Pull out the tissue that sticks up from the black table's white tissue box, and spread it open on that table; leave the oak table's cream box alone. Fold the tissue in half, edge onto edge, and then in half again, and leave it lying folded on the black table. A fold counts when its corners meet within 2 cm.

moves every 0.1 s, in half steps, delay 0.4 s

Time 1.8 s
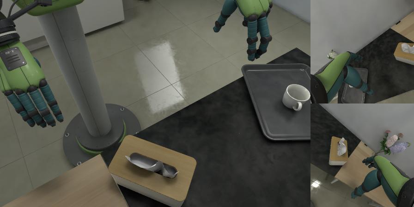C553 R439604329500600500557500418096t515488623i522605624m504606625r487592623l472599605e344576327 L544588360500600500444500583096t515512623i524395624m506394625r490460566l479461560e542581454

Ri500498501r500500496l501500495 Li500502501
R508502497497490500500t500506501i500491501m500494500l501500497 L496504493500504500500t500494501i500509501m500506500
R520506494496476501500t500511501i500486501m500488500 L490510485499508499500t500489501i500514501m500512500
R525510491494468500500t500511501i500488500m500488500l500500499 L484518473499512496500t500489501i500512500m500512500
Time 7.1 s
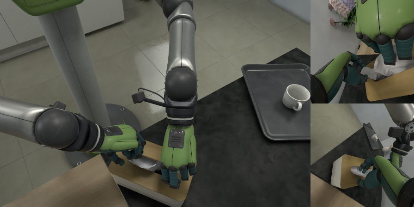C553 R481642313515597479581501559022t515528624i524566625m506565625r490541566l479539560e376589330 L511642302517597482525514596023t515472624i524434625m506435625r490460566l479461560e516600418

Rt500504500i500496500m500495500 Lt500496500i500504500m500505500
Rt500504500i500495500m500495500 Li500505500m500505500
Rt500504500i500495500m500495500 Lt500496500i500505500m500505500
Rt500504500i500495500m500496500 Lt500496500i500505500m500505500
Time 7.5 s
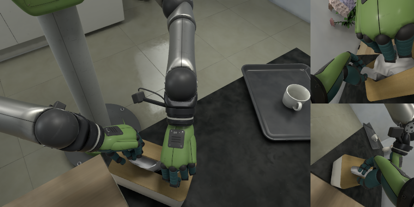C553 R481642313515597479580501559013t515532624i524561625m506558625r490541566l479539560e376589330 L511642302517597482525514596014t515469624i524439625m506440625r490460566l479461560e516600418

Rt500504500i500495500 Li500505500m500505500
Rt500504500i500495500m500497500 Lt500496500i500505500m500505500
Rt499504500i500495499m500495500 Lt499496500i500505499m500505500
Rt499504500i500495499 Lt499496500i500505499m500504500
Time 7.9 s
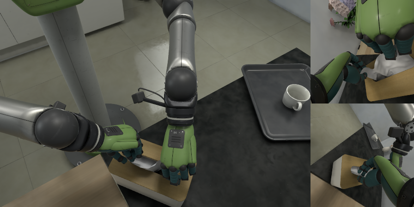C553 R481642313515597479580501559002t515536624i524555625m506552625r490541566l479539560e376589330 L511642302517597482525514596004t515464624i524445625m506446625r490460566l479461560e516600418

Rt499506500 Lt500494500
Rt500508499 Lt500495500i499501500
Rt500506498i499498499m500496498 Lt500491497i498503499m499506497r500500499l500500499
Rt501511496i498495498m500493496r500500498l500500498 Lt500486495i498506498m499508496r500500497l500500498
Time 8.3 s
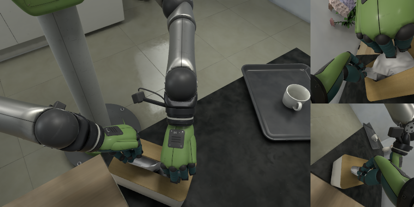C553 R481642313515597479581501559000t515539625i524550625m506550626r490541566l479539560e376589330 L511642302517597482525514596000t515462625i524450625m507450626r490460566l479461560e516600418

Rt501515494i497493497m499491495r500500497l501500497 Lt501484494i498507497m498509495l500500497
Rt501517494 Lr500500497
Rr500500497l501501497 Lr500500497l501499497
Rr500500497 Lr500500497
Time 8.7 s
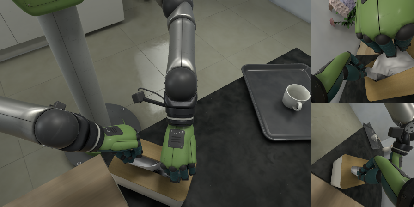C553 R481642313515597479581501559000t515539626i524549625m506549627r490541566l479539560e376589330 L511642302517597482525514596000t515462626i524451625m507450627r490460566l479461559e516600418

Rl500500498 Lr500500497l501499498
Rr500500497l500500498 Lr500500497l500500498
Rl500500498 Ll500500498
Rr500501497l500501498 Lr500499497l500500498
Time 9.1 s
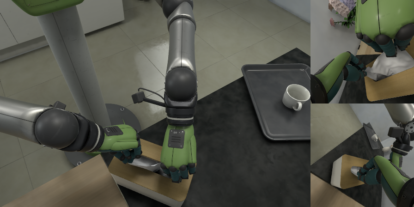C553 R481642313515597479581501559000t514539625i524548625m506548626r490541563l479540556e376589330 L511642302517597482525514596000t515460625i524451625m505452626r490460562l479460556e516600418

Rr500501497l500501498 Ll500499498
Rl500501498
R500488503r500501498 L501488501r500499499
R500470508l500501499 L503470503l500499499
R499458513r499501499 L504456504r499499499
R499454513r499501499 L504454504r499499499
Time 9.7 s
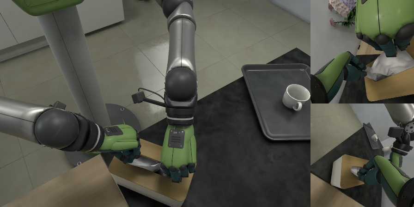C553 R481642313515597479581501559000t514539625i524548625m506548626r490541558l479541553e376589330 L511642302517597482525514596000t516460625i524451625m505452626r490459557l479460552e516600418

R499446513 L504446507r499498499
R497438514e493466487 L506436508
R496430513 L506430508
R495426511 L507426507
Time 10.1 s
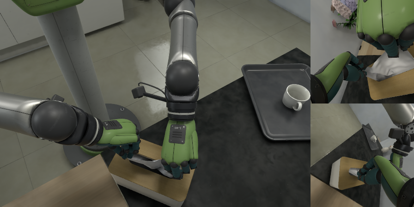C553 R481637315515596479581501559000t514539625i524548625m506548626r490542556l478542551e375587329 L511637302517597481525514596000t516460625i524451625m505452626r490458556l478458551e517598418

R495436511 L507436507
R496450507 L504452507
R497470503 L503470506
R499490501
